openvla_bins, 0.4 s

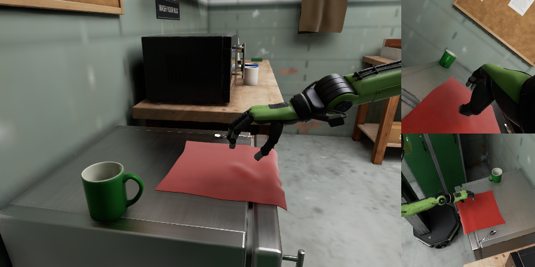R 107 36 623, -43 82 38, -90 -44 -8, 50, tips 15 14 125, 21 80 125, 4 79 125, -12 80 122. Camera 354, -2 -93 -37

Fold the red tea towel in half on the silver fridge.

149 134 117 125 89 137 134 128 128 128 128 128 128 128 128 128 128 128 128
